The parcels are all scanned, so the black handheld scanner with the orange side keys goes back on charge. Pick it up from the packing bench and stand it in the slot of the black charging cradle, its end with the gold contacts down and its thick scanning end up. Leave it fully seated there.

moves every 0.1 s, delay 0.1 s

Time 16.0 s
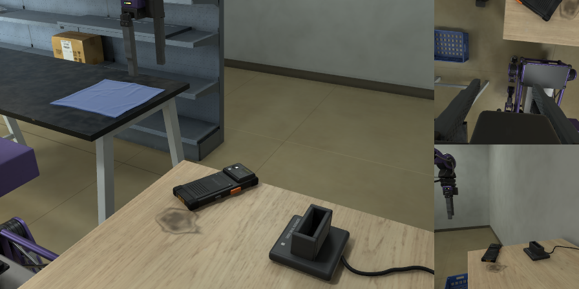C528 R463569457499600500449500414080e377495444

hold
R503501499500501500500
R507502497500504500500
R514503493500508499500
R522505489499512499500
R527507487499516499500
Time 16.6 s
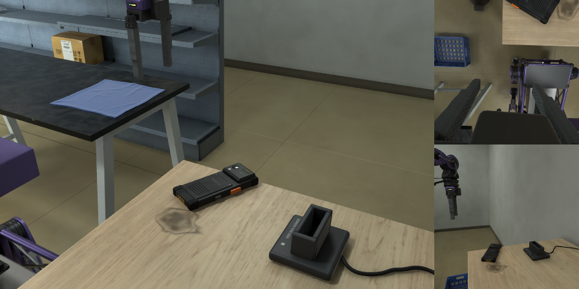C528 R467570455500600500442500419080e380496444

R529509487499517499500
R530509486499518498500
R530510486499519499500
R527509486498519499500
R526510487498518499500
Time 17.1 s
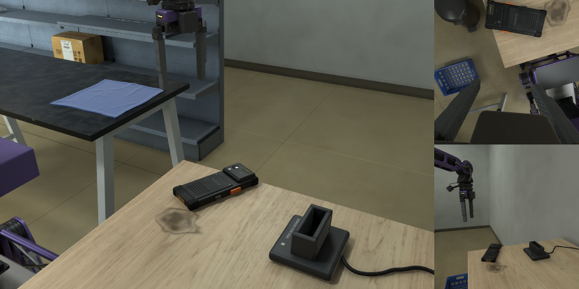C528 R483575448501600498418499443080e394502444

R525510488499518498500
R524511488499519498500
R522511489498519499500
R521511490498518499500
R519512490498518499500
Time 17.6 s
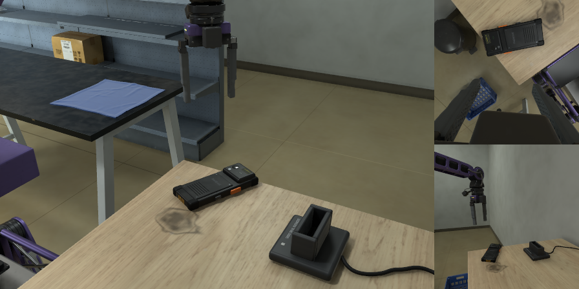C528 R496581441501600494403499475080e407510445

R518512490498518499500
R517513492498518500500
R516513492499518500500
R514513492499518500500
R512513492498519500500
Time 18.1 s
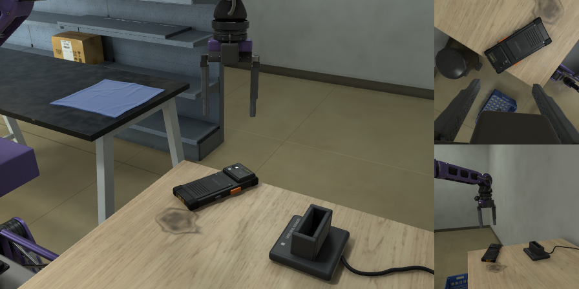C528 R506588436498600491400499509080e418520446

R512514494498519500500
R511515494498518500500
R509515494498518500500
R507515495499518500500
R507515495499518500500
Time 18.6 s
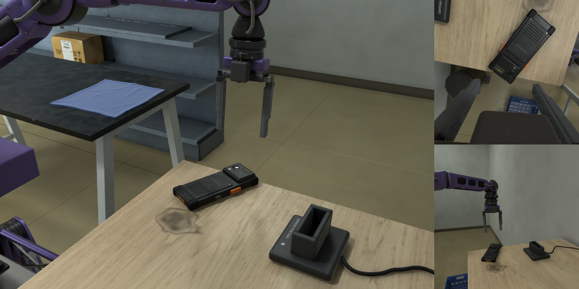C528 R511595433494599488410500544080e427532446

R506516495499518501500
R504516497499518501500
R502516497499519501500
R501516498499518501500
R500516498499516501500
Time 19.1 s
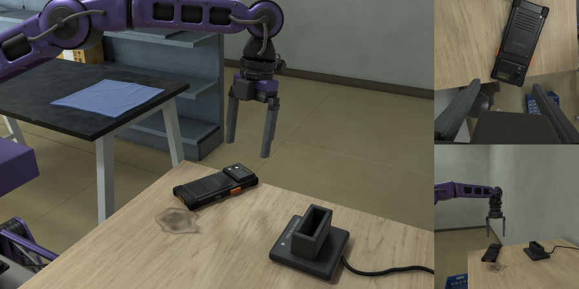C528 R514604431488599489431500572080e433542444

R500512499499513501500
R500507500499508500500
R500504500500504500500
hold
hold
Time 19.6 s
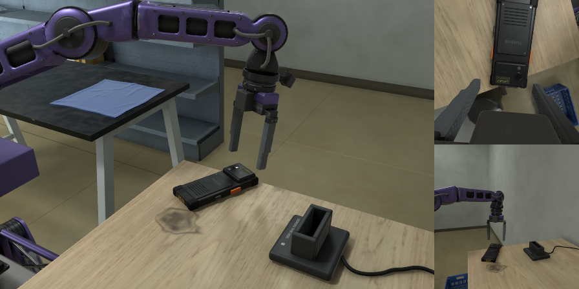C528 R514609431486598491444500583080e435547444

hold
R499505501
R498511502
R497518502
R497522501500501500500
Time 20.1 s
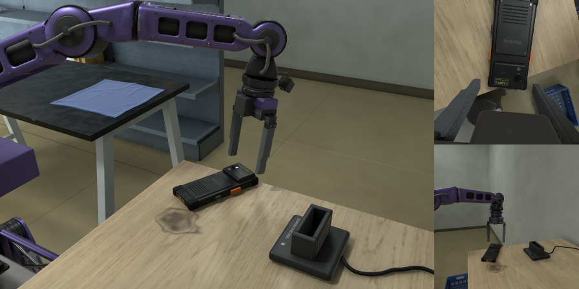C528 R513612431485598491444500583080e435546444

R497519500
R498513499500500500497
R499507499
R500504499500500500497
hold
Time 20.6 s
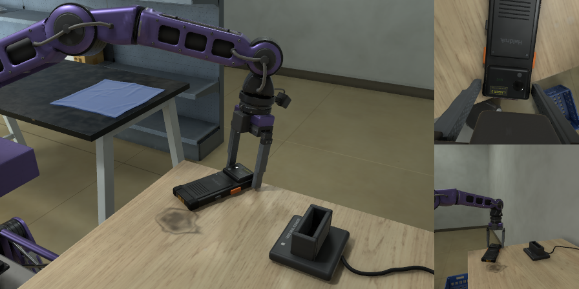C528 R512620431485598491445500583074e435546445

R500500500500500500497
hold
R500500500500500500497
hold
R500500500500500500497
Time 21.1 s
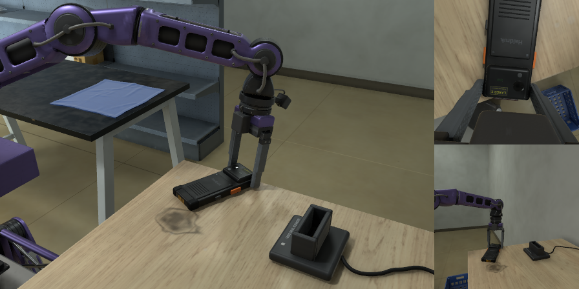C528 R512620431485598491445500583069e435546445

R499499500
R499494499
R498486499
R496473497
R493462495
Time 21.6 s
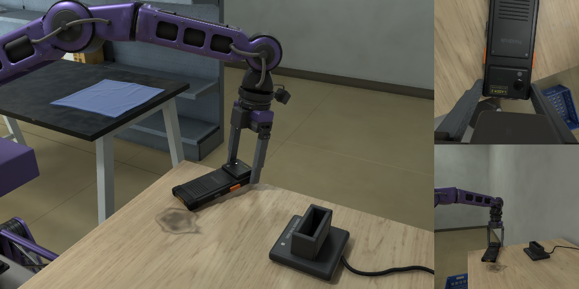C528 R511616431485599491445499583069e434544445

R491457493
R490457492
R488457491
R487458490499499500500
R486460488499495500500
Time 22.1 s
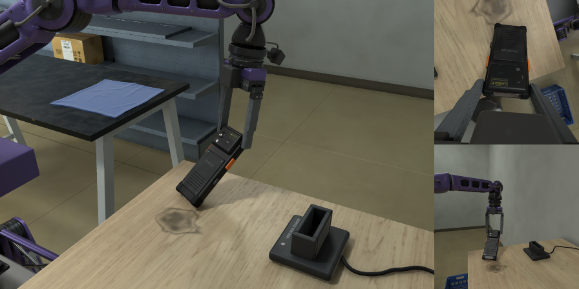C528 R506593426486599491445500583069e429534443

R485462487499490501500
R487469488500486501500
R489475490500483501500
R491481490500481501500
R493484491499481500500
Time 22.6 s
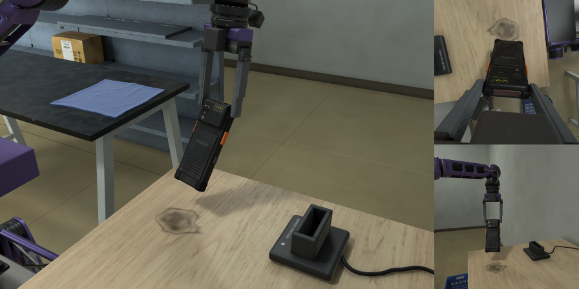C528 R499576420488598487426500567069e421524442

R495488492499482500500
R496490493499482501500
R497492493496483503500
R497493494493484504500
R499494495490486504500
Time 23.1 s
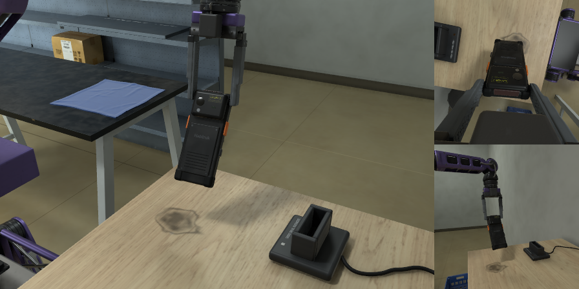C528 R497571416491598480408500539069e416518441

R500495494488487504500
R500496495487488504500
R500496495486489502500
R501496496485489502500
R502496496484490502500
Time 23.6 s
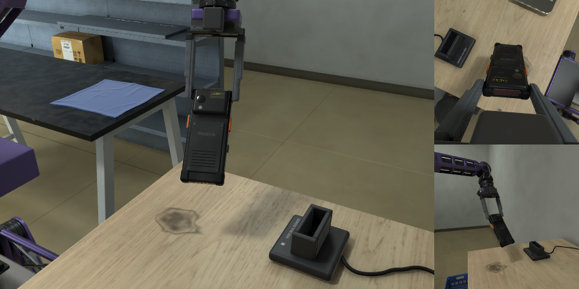C528 R497569413493590456401500516069e414517447

R503497495484491502500
R502497495484491501500
R503498496483491500500
R504498496483491500500
R505498495483492499500
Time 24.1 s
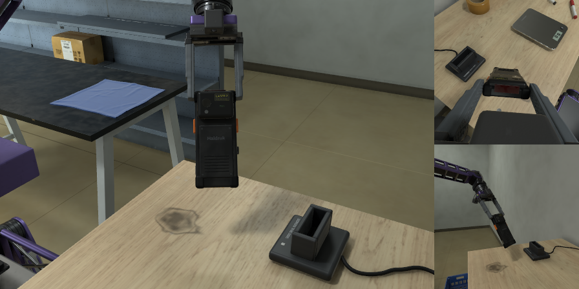C528 R498568410502572430400500498069e410514456

R505498494483492498500
R505497494483492498500
R507497494483493498500
R509498493484493498500
R510499492486494498500
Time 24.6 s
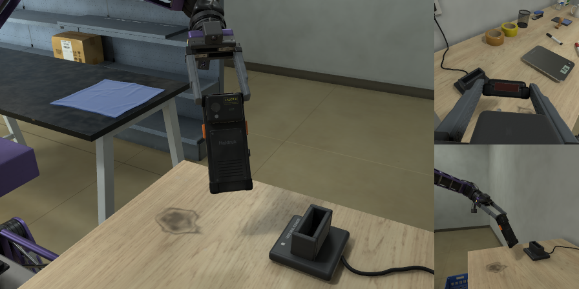C528 R502567407516547413402500483069e407514464

R510499490489496498500
R509500491494498499500
R505499494497499499500
hold
R500499501
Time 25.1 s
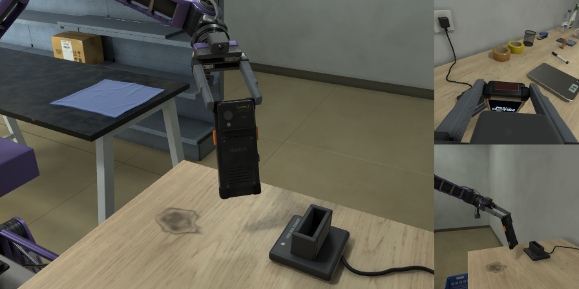C528 R506567402522534409403500477069e409517467

hold
R500499500500500500490
R501498498500498500490
R502496495501496501490
R504494491503491501500
R507492487505487502500
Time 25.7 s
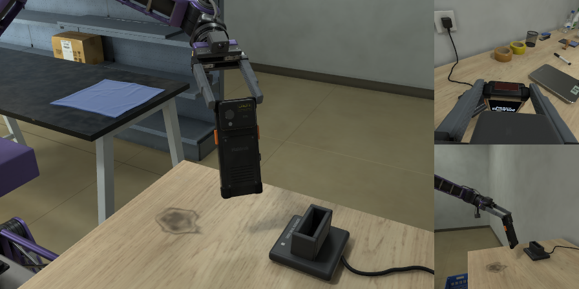C528 R507566401524535410403500474069e408516466

R510490484506485502500
R514491482506484503500
R518492480506483504500
R521493479506483504500
R524494479505483504500
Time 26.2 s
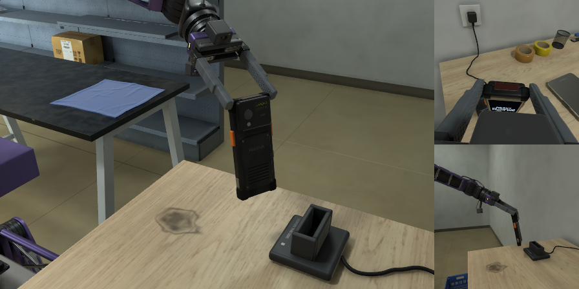C528 R513562393546547425415500448069e401507455

R527495479505483504500
R530497478505483505500
R532498478505483505500
R532500480504484504500
R529503482503486504500
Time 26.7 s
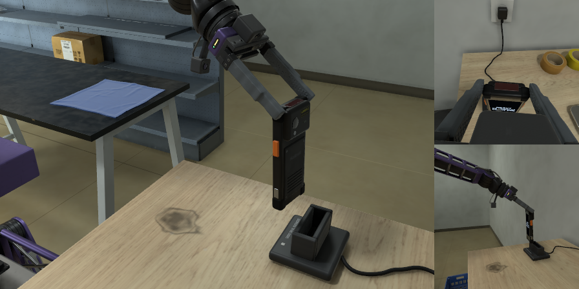C528 R528560381561559447435500424069e405509436

R521506488502490503500
R512507493502493502500
R505506497
R501506499
R500504501
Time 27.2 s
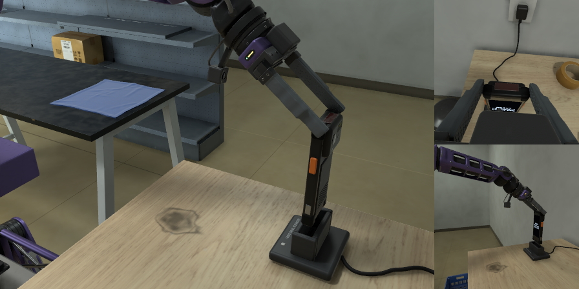C528 R538563375566564461449500414069e411516422

hold
hold
hold
R501502502
R501505503
R501506503
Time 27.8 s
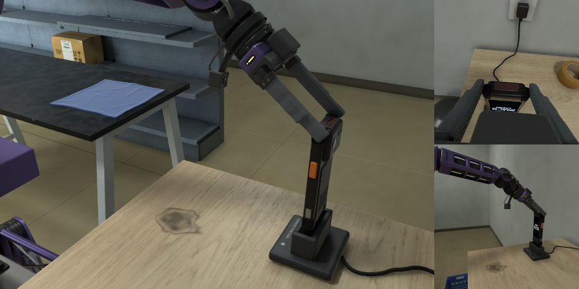C528 R538565375566564461449500414069e412517422

R500504501
R499506500
R499508500
R500512500
R500515500
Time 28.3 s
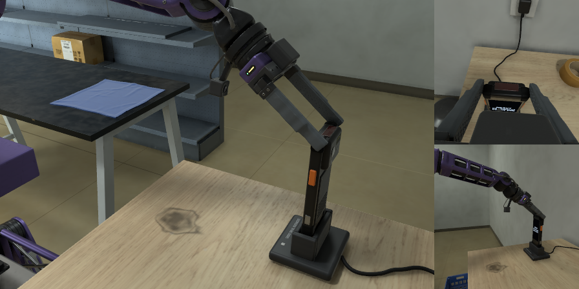C528 R539569376566564461449500414069e412517423

R500516500
R500514500
R500511500
R500507501
R500502501
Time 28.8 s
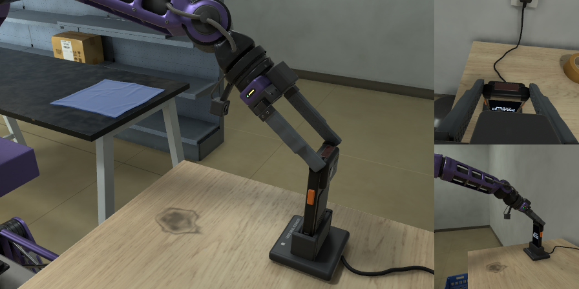C528 R539577376566564461449500414069e414518424

hold
hold
R500501500501500500514
hold
R500501500
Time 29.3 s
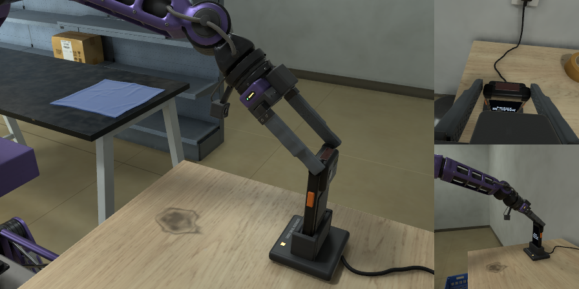C528 R539577376566564461449501414079e414518424

hold
hold
R497497501
R493493504
R486485508
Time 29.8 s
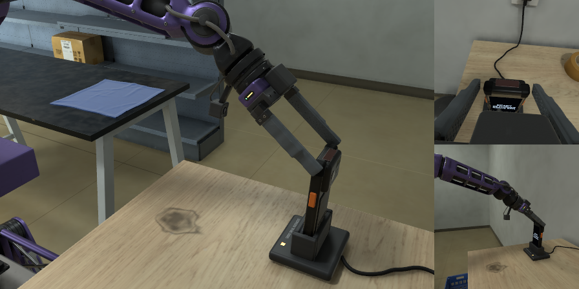C528 R538577376566564461449501414080e413518424

R480478512
R476471513
R477470514
R482476511
R488484507
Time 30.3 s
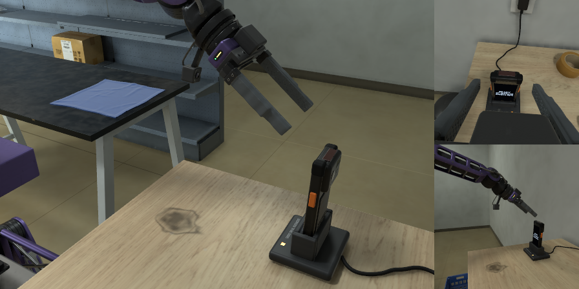C528 R527563383567564461449501414080e402508428

R494493503
hold
hold
R501500500
hold
R500500500
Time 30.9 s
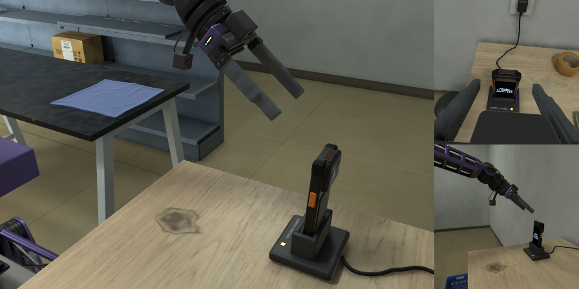C528 R525560384566564461449501414080e398505430

hold
hold
hold
hold
hold
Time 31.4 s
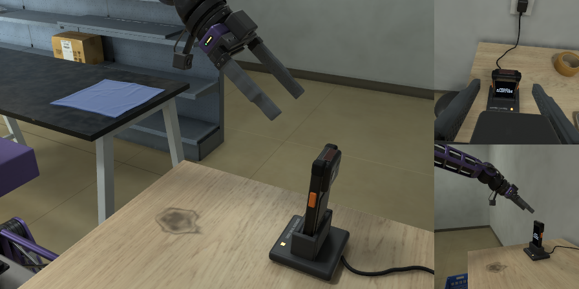C528 R525560384566564461449501414080e398505430

hold
hold
hold
hold
hold
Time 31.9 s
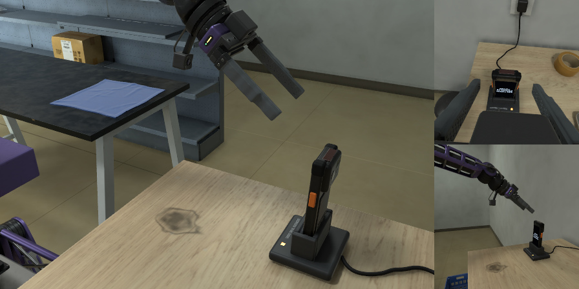C528 R525560384566564461449501414080e398505430

done
